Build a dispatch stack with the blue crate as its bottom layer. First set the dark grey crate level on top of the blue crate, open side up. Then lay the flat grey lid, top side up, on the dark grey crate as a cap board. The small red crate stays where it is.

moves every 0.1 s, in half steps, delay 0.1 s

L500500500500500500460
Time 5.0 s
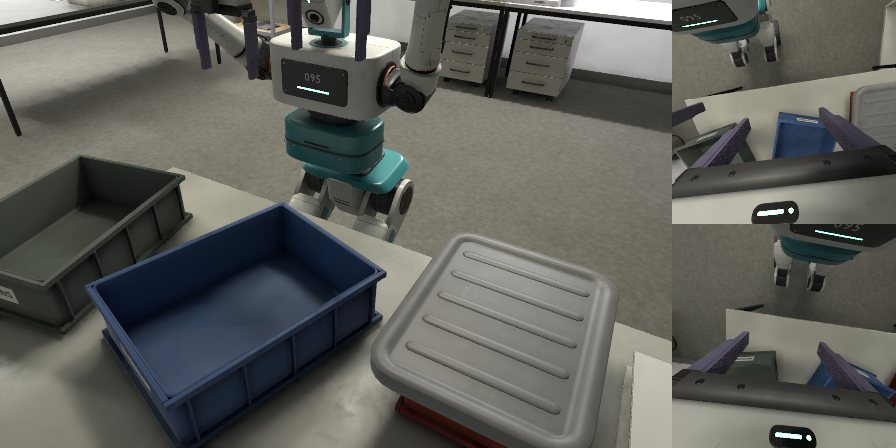C535 R441584525500600500585500448128e399551577 L497561482500600500586500448128e551530520

R491500507 L493508503501494505460
R479502516e488492528 L484520504501484514460e536506491
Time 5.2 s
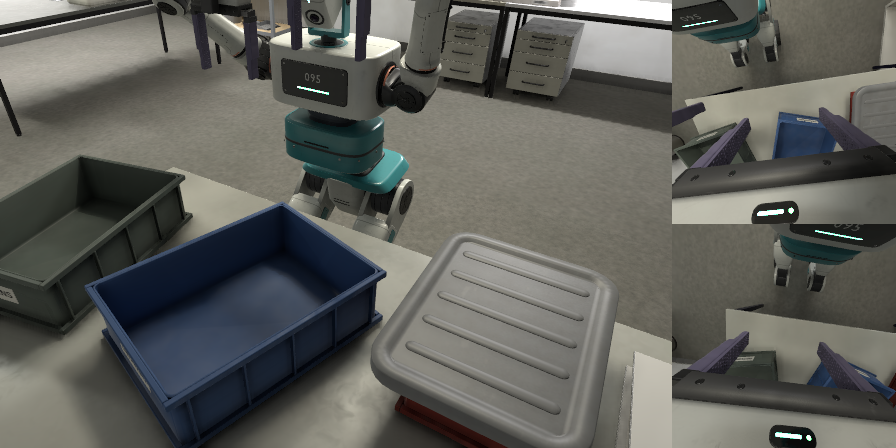C535 R440584525500600500586500448128e399551577 L497561482499600500586501449128e551530520

R462504529e480486553 L475530506499478521460e554512483
R446504540e472488570 L472534509499474525460e563518480
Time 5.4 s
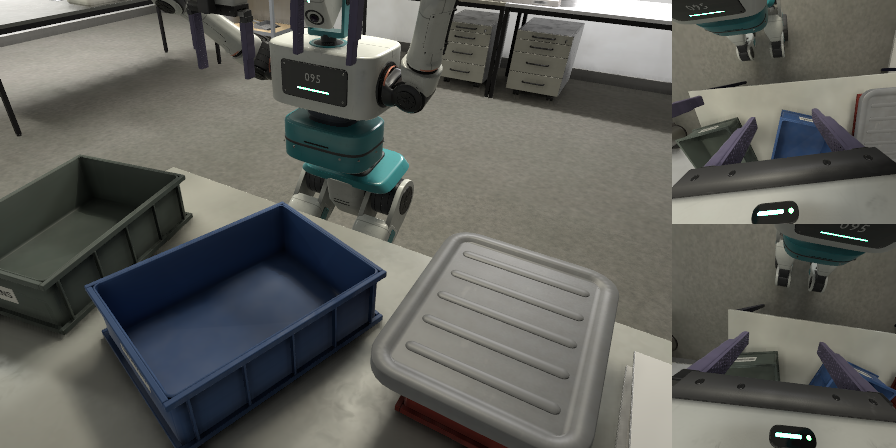C535 R436584528500600500586500448128e397550584 L494565483491600500590508457088e558531518

R431506550e471492580 L469534509500472528468e565522476
R423508554e472494590 L467534508501472529500e563528472
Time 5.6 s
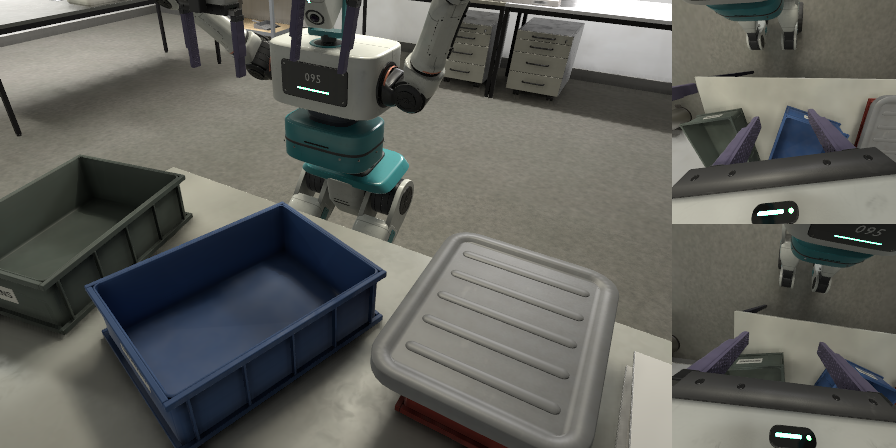C535 R431585532500600500586500448128e395549588 L491568484484599498592515464082e561532517

R421508558e476500591 L470534508502472527500e560532470
R420508560e472514579 L471534506502472527500e555534470
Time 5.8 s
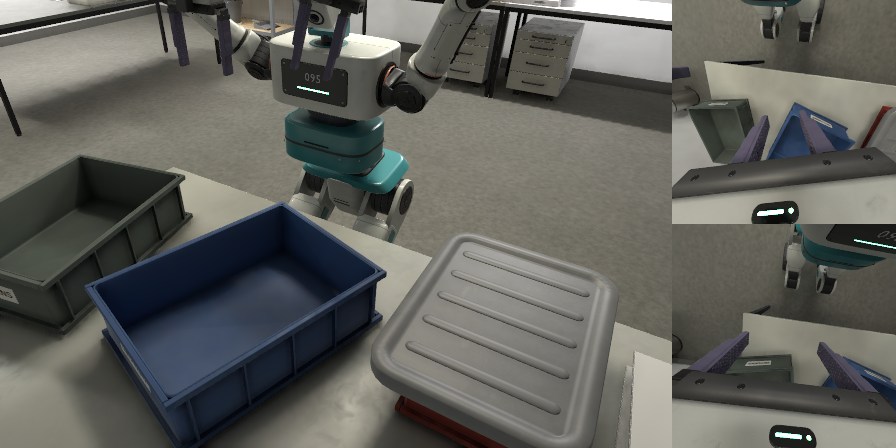C535 R420586540500600499586499448128e391549603 L487573485471596496594527477056e571537513

R419508559e467530564 L470532503502472527500e550538471
R419508559e470536559 L470532503502472527500e542540472
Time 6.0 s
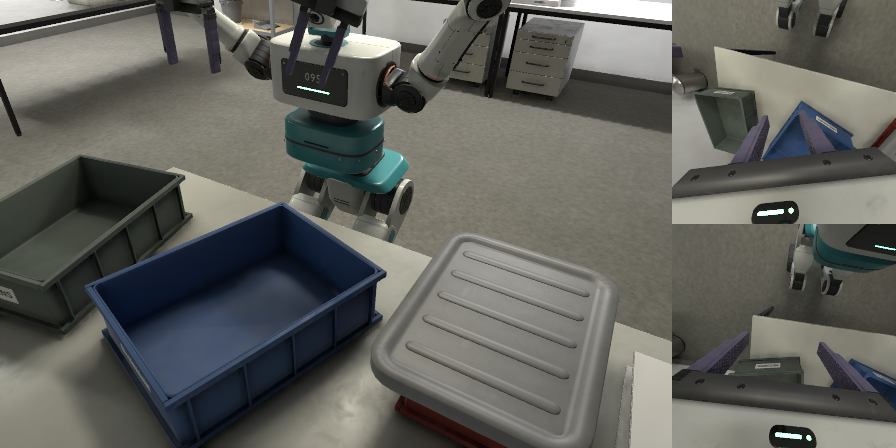C535 R411587546501600499586499448128e387552610 L484577485462592493592537487056e577541509

R423508554e482524561 L471530501504470525500e538540471
R434506549e496510561 L474528501504470525500e532538473
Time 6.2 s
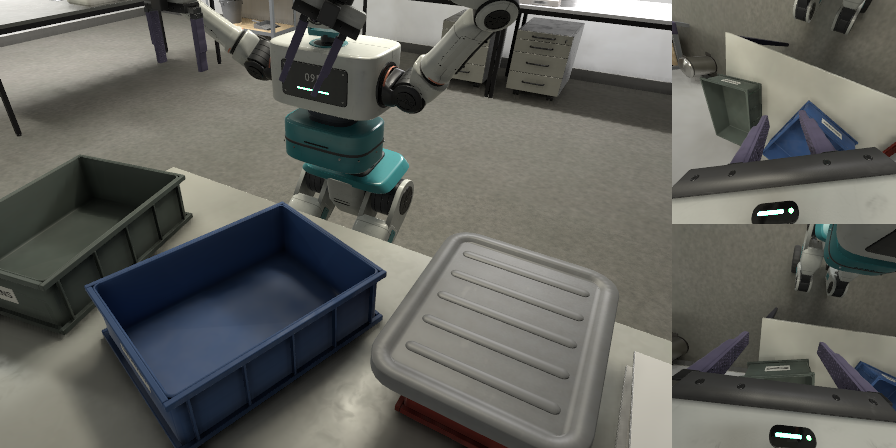C535 R405588551501600499586499448128e385555613 L481579486456589490590543495056e579543508

R447504538e504504549 L474526496504470525500e527538474
R463504527e504502533 L474526496505470524500e523538474
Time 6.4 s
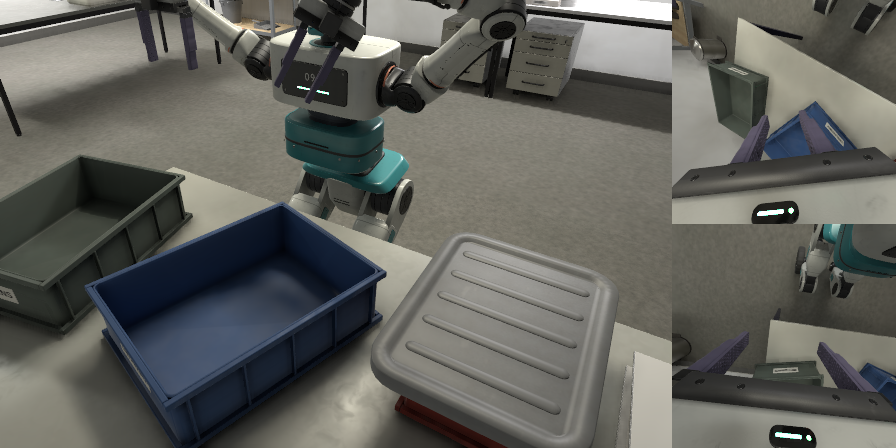C535 R397589557501600499586499448128e385556623 L477583485448584485584554508056e584549504

R479502516e503500518 L475524495506470525500e517536475
L476524493506470525500e516534477
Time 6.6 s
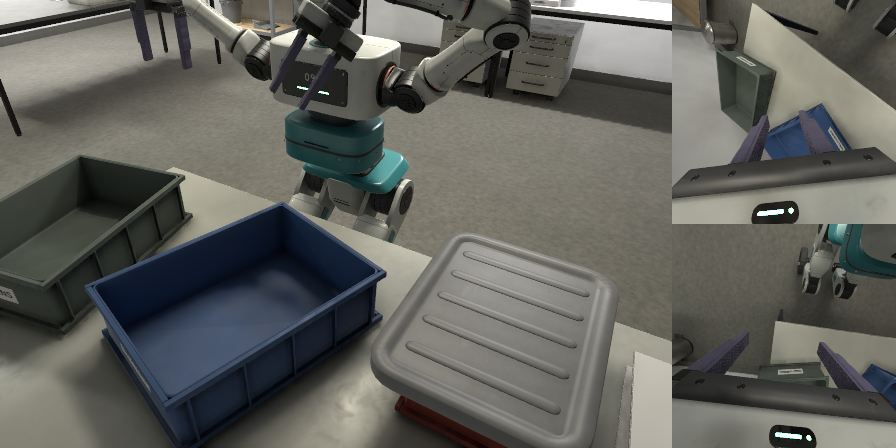C535 R394589559501600500586499448128e385556624 L475585485444581481579559516056e585551502

L477522491507470523500e511530478
L477522491507470523500e505522484
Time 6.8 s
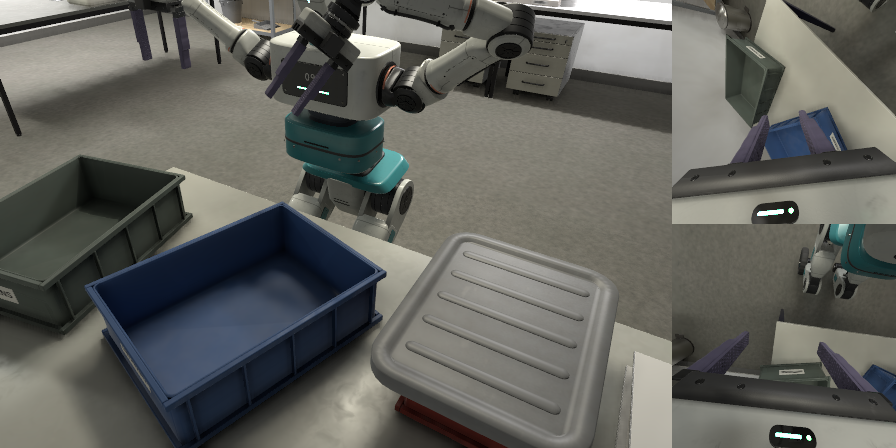C535 R394589559500600500586500448128e385556625 L472588484438575475569567529056e587556498

L477520488507470523500e502518485
R500500500 L477518488509470524500e499510490
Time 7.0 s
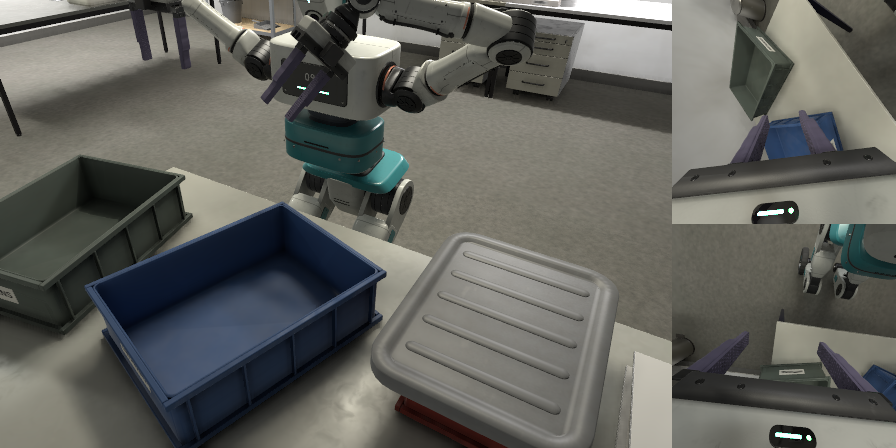C535 R394589559500600500586500448128e385556625 L470590483436571471561570536056e587557498

L474520489509470524500
L473522491510472522500
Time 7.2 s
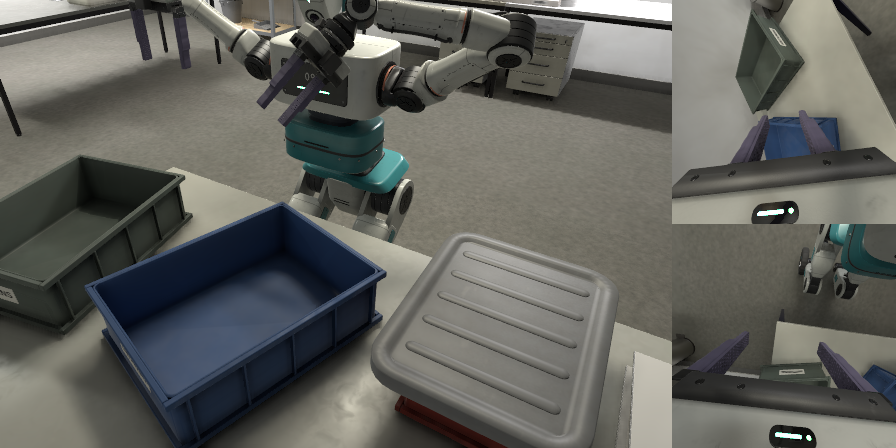C535 R394589559500600500586500448128e385556625 L467592481433565465547575547056e586558496

L471520490512472523500
L469520489513472524500
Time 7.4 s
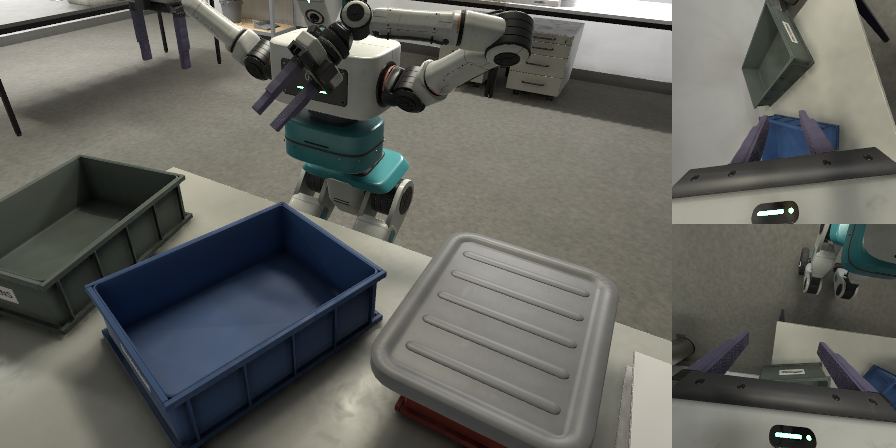C535 R394589559500600500586500448128e385556625 L464594481432562461539576552056e585557496

L465520488515472525500
L462518489516474524500
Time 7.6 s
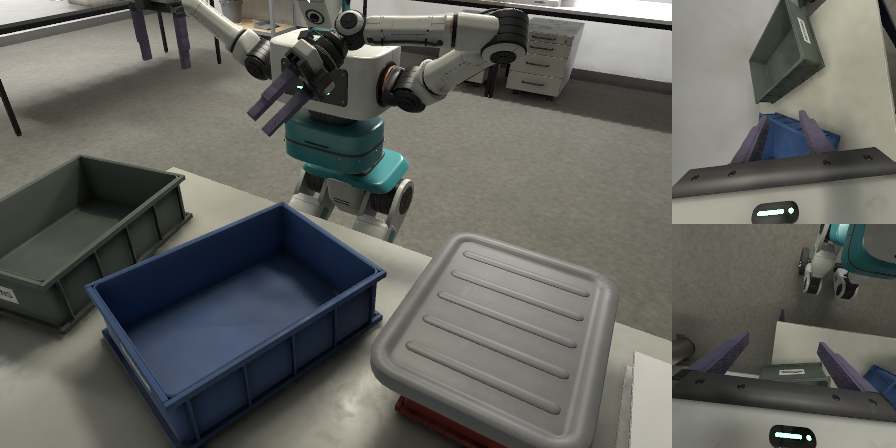C535 R394589559500600500586500448128e385556625 L460597479430556456522576561056e581555495

L462518489518474525500
L462518489518474525500
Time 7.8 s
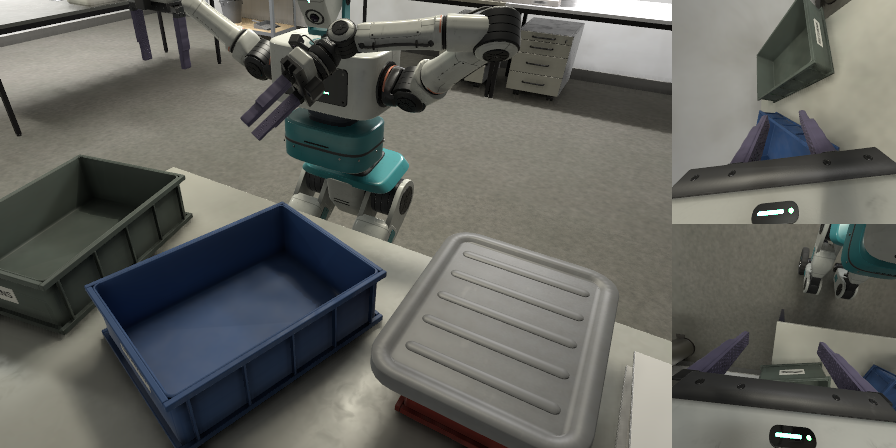C535 R394589559500600500586500448128e385556625 L455599478430553453509573568056e576555494

L458518492518476525500
L457518491520476526500e445500483
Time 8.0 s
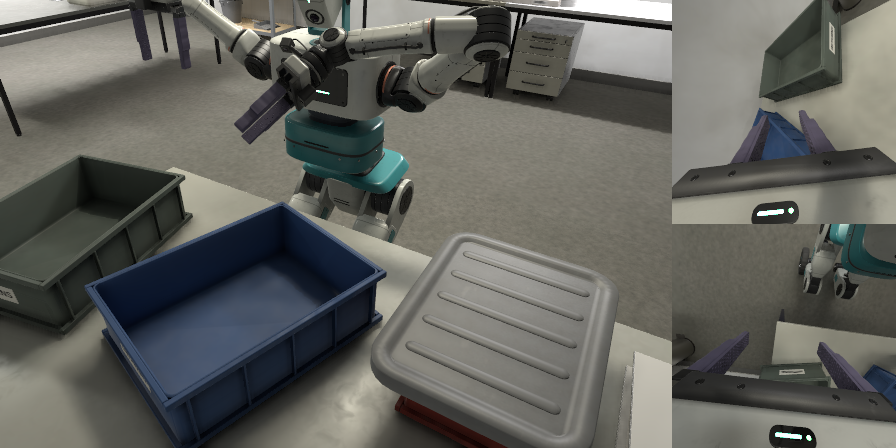C535 R394589559500600500586500448128e385556625 L451601477430550450497568573056e570554491

L455518490521476524500e442502484
L455518490521476524500e438506484
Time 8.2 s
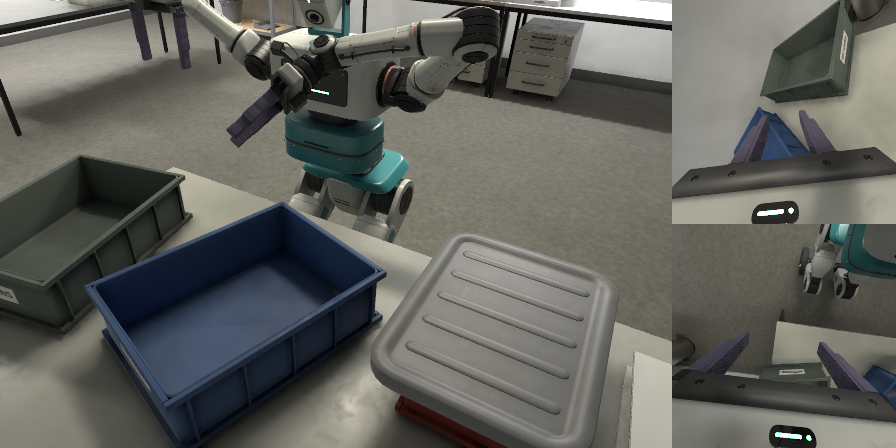C535 R394589559500600500585500448128e385556625 L447603476430548448487563576056e567554491

L456520492520474521500
L457520493521472519500
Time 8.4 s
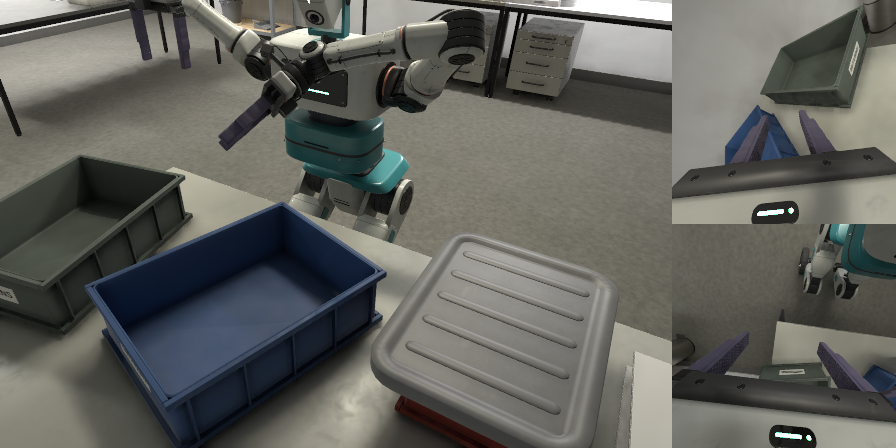C535 R394589559500600500586500448128e385556625 L441605475431547444471553580056e556555488

L457520493520472517500
L459520494521472515500
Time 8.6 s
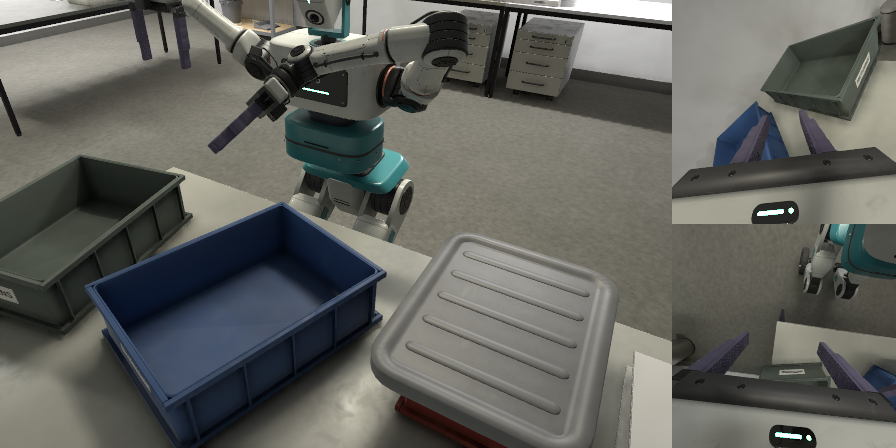C535 R394589559500600500586500448128e385556625 L437607474434547442462547580056e552556488

L460520497520470514500
L459522499519470511500
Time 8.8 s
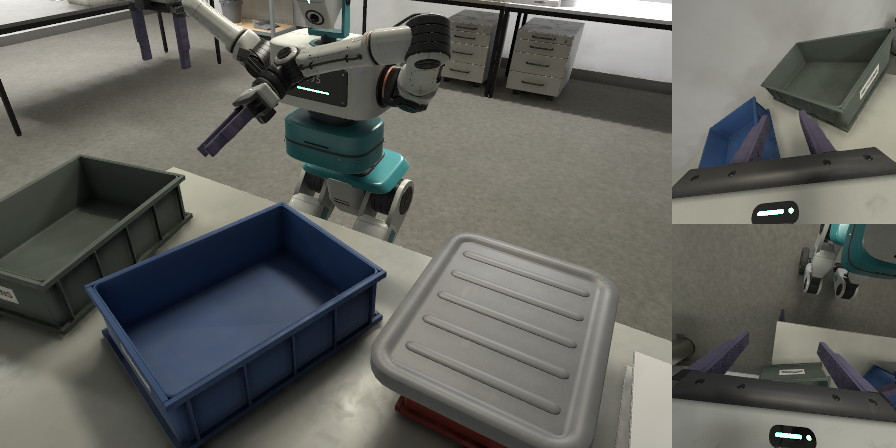C535 R394589559500600500586500448128e385556625 L433609474438548438451538579056e544557487

L461522500521470508500
L462522501521468508500e426506519
